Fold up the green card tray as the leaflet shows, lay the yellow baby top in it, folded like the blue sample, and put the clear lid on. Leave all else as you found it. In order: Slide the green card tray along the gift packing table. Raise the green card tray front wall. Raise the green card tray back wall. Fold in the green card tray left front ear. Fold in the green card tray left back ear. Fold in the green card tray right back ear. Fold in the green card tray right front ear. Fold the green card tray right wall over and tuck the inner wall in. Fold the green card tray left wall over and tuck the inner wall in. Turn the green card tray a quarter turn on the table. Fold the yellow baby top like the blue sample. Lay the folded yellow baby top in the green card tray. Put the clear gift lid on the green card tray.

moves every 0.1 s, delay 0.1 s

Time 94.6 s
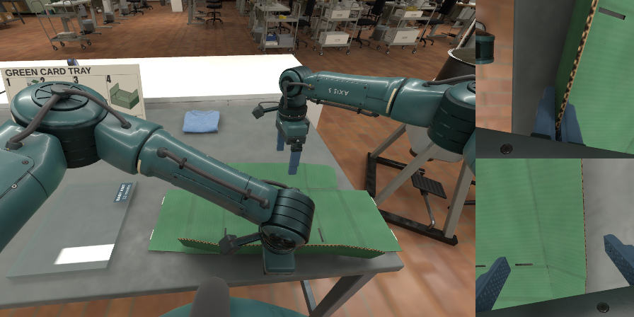C541 R534598366502599487492513599110e580535316 L515613307502597524500476597003e447533310 E494541

R498509509498500500500 L505502507500495500500
R498516515497500499500 L503502505500496500500
R499518511497500499500 L501502504
R500515503498500500500 L500502502
R500514499498500500500
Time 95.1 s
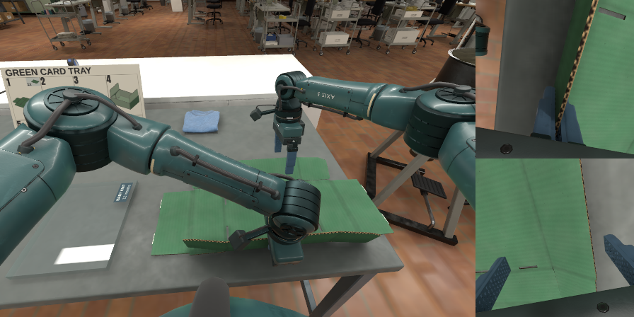C541 R534604371502599483492517598110e572539318 L517613311500597523492477597003e449535310 E494541

R499513499
R499514499499500500500
R500513499499500500500
R500508500
hold
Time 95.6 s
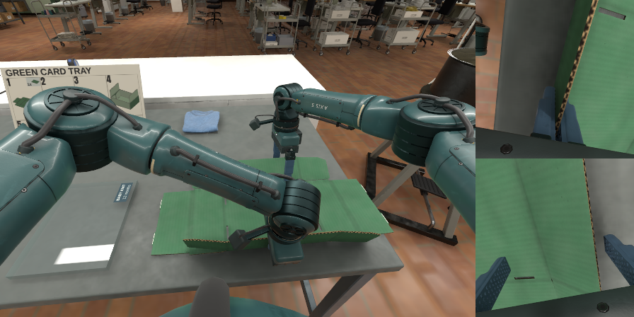C541 R534611370502598481492520598110e570543318 L517613311500597524492476597003e449535310 E494541

hold
hold
R501501497501500500460
R502502492502500500460
R502502490503500500460
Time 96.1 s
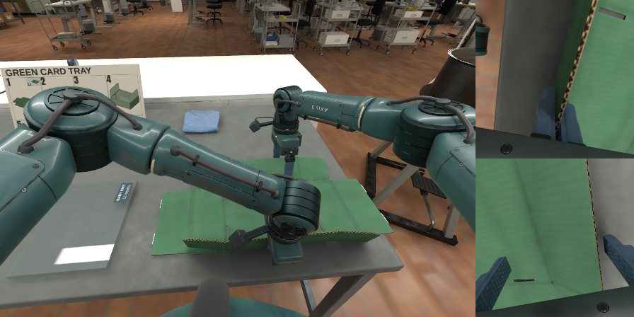C541 R534612369503598482492518598099e573543318 L517613311500597524492476597003e449535310 E494541

R501502490504500501460
R501503488503500501460
R502503489503500500460
R501503493503499500460
R501503497502499500460
